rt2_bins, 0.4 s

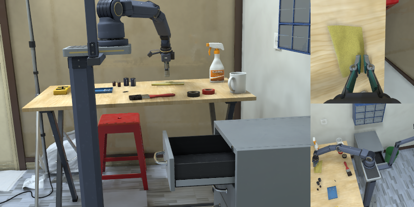R 377 583 777, 4 24 -97, 15 96 24, 7. Camera 206 -1477 1090, 5 97 -23, 100 -6 -4

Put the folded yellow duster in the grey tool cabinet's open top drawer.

0 109 126 147 118 122 192 206
